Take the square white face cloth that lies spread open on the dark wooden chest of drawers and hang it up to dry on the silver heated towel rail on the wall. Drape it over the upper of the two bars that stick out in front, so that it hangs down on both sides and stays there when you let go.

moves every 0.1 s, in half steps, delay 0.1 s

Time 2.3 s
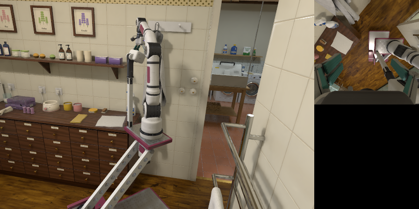C519 R470534640501600500558499419120e495517569

R500498497
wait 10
R492518509500498500500
R481544521500494500500
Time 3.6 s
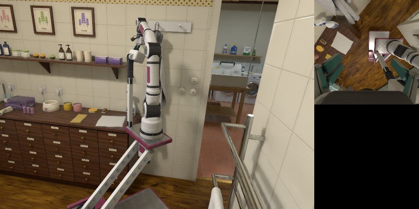C519 R470535640501600500558499419120e495517569

R472566532500492500500
R467578535500490500500
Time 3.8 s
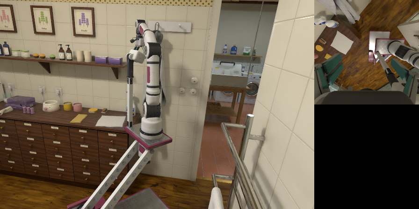C519 R467541644501600499561499420120e494517570

R465584540501486502500
R464586541501484502500e505502527
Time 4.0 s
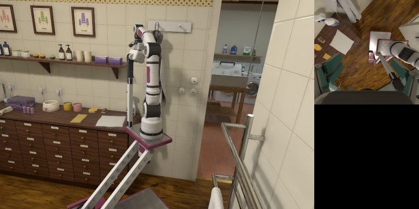C519 R464551648501600499564499423120e494518572

R464586541501482502500e511504538
R457602549503478500500
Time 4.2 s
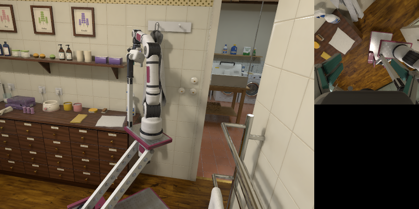C519 R461557651501600499567499426120e494518574

R452620555501474502500
R461596543501478502500
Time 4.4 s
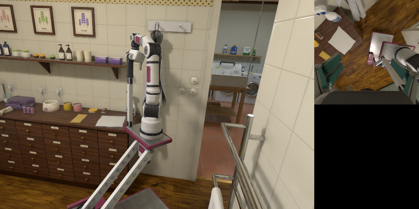C519 R456570657501600499574499432120e495519582

R475548521e507508533
Re510504515
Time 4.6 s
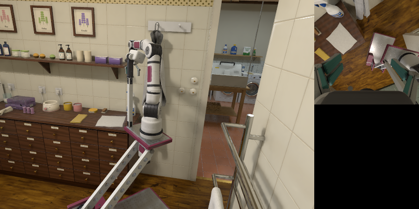C519 R452579661501600499578499438120e496520587

hold
R494510505501496502495e514504517
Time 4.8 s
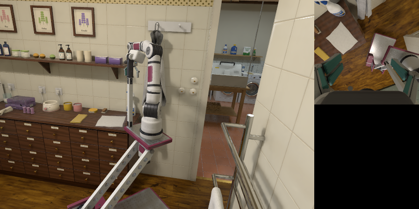C519 R452580662501600500578499438120e497520587

R478548521500486500500e521516550
R468578537500480500490e512524571
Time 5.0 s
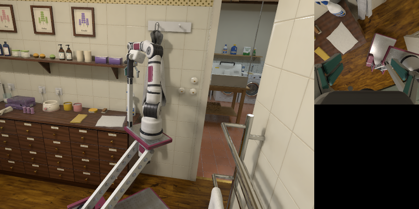C519 R450582663500600500580500440115e499522592

R464588541501478502500
R462588539501478502491
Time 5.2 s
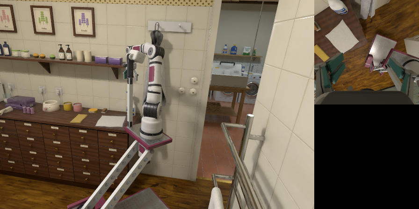C519 R446594669501600500586499448107e500525600

R464588541501478502500
R462588542501476502490
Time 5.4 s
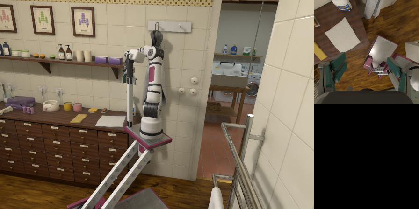C519 R443602672500600499589499454098e499529609

R462588542501476502500
R462588542503478500490
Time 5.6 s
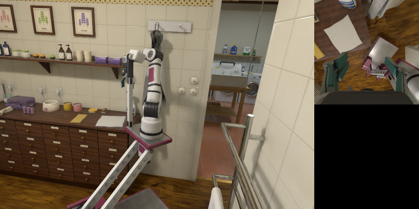C519 R438612677500600499592500462088e497534617

R462588539503478500500
R465588540503478500491
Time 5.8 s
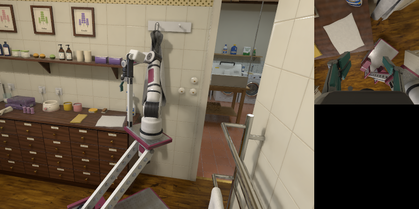C519 R434622682500600500595499470079e494540625

R465588540501478502500e477564566
R467592538501480502494e476566562
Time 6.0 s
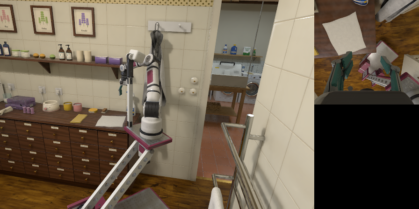C519 R430632686500600500597500478070e492547632

R470594536503482500500e471566556
R470594533503482500496
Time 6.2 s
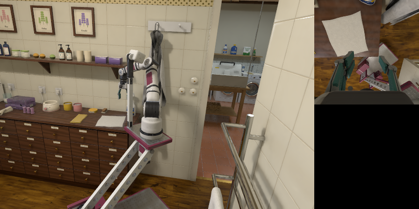C519 R427642691500600499599500485064e489554638

R473596530503482500500
R478594526503486500500
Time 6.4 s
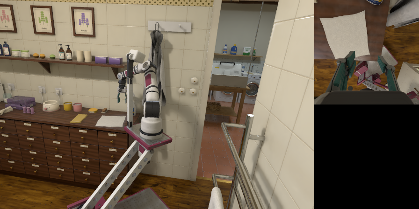C519 R424653694500600499600500492059e485562643

R480590522501488502500
R484588521500490500500
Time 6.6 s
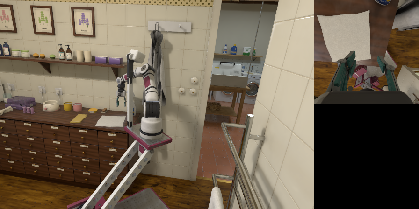C519 R421664697500600500600500497059e482569647

R486580517502492499500e475562526
R487572513e482556523
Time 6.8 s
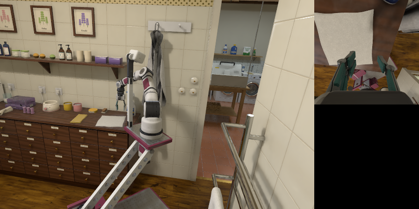C519 R419673699500600499600500500059e480576650

R491564511503498500500
R495558509
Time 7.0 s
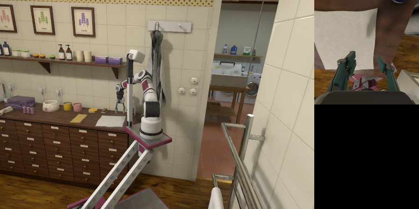C519 R418681701500600499600500501059e478582652

R494548505
R495540504
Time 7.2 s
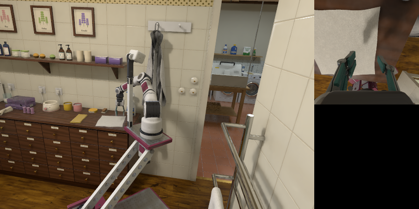C519 R417688702500600500600500502059e476586653

R497526503
R498512501
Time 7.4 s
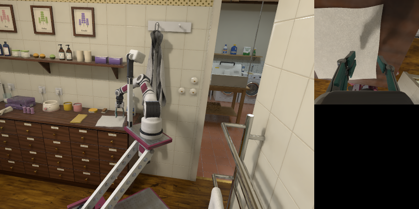C519 R416692702500600500600500502059e475588653

hold
hold
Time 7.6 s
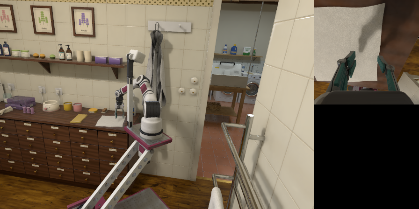C519 R416693703500600500600500502059e475589653

hold
hold
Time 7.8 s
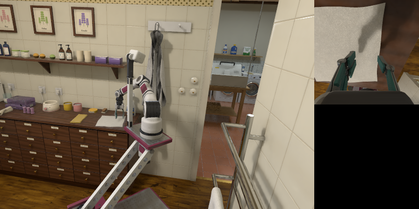C519 R416693703500600500600500502059e475588653

hold
R500494497
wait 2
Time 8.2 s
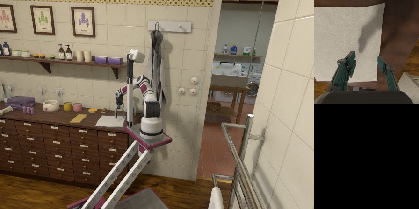C519 R416693702500600500600500502059e475588653

hold
R500498497
R500502497
R501506494
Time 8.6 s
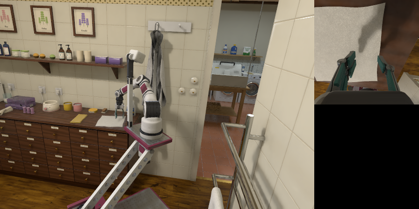C519 R416693702500600500600500502059e475588653

R501508494
R499506496
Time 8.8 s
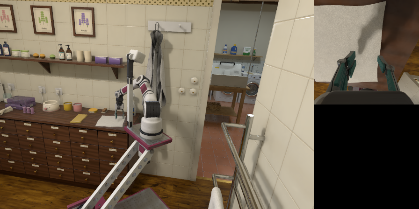C519 R416695702500600500600500502059e475589653

R499506496
R499506496
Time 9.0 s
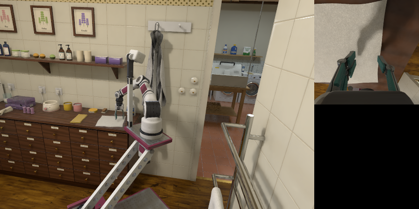C519 R416696702500600500600500502059e474589654

R500508497
R500506497
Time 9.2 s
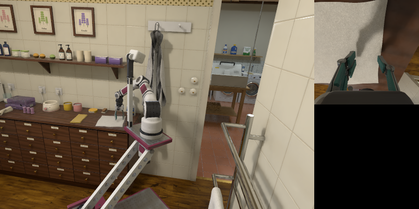C519 R416697701500600500600500502059e474590654

R500506497
R500508497
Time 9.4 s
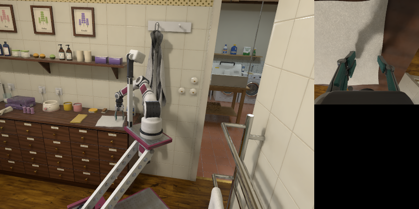C519 R416698701500600500600500502059e474591654

R500510497
R500508497
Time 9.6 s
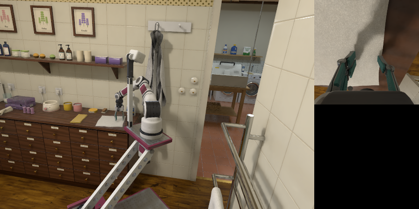C519 R416699701500600500600500502059e474592654

R502506499
R502506499
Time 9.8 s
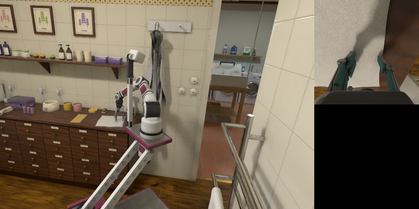C519 R416701701500600500600500502059e473592654

R502508499
R500508500
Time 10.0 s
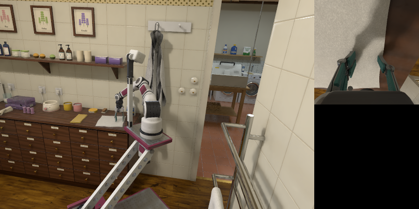C519 R416702701500600500600500502059e473593654

R502508499
R500496497500500500490
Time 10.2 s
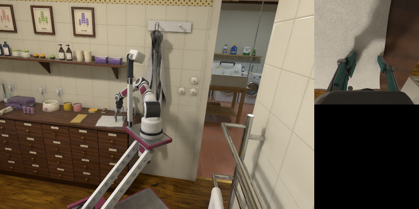C519 R416702701500600500600500502059e473594654

R500496497500500500490
R500498497500500500490
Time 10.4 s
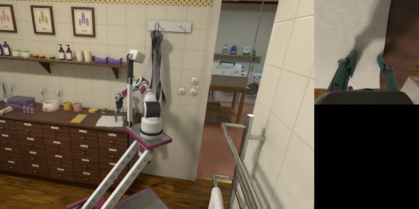C519 R416702701500600500600500502050e473593654

R502498499500500500492
hold
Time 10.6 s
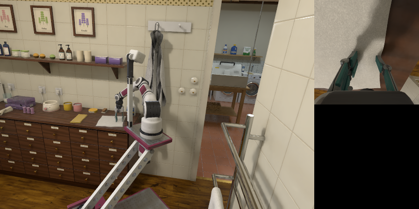C519 R416702701500600500600500502041e473593654

hold
R500500497500500500490
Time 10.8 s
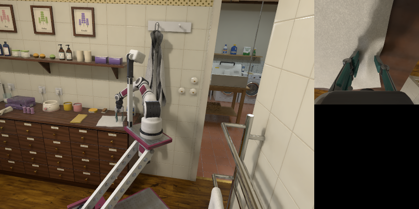C519 R416702701500600500600500502042e473593654

R496500498500500500490
R495500497500500500490
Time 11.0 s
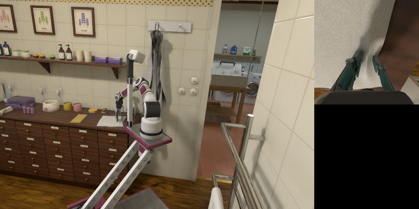C519 R415702702500600500600500502032e473593654

R493500495500500500490
R497500497500500500490
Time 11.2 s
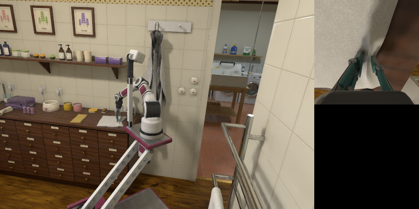C519 R415702701500600500600500502022e472594654

R497500497500500500490
R500498497500500500494
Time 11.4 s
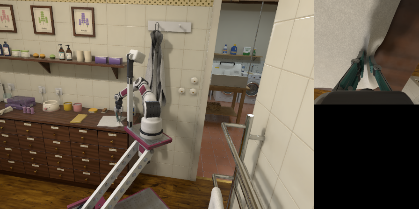C519 R414702701500600500600500502012e472594654

R500498497500500500494
hold
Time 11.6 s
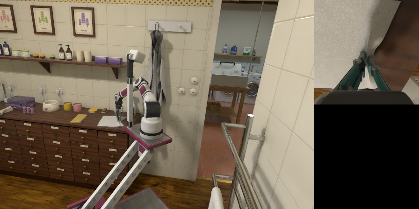C519 R414702701500600500600500502005e472594654

hold
hold
R500498497500500500490
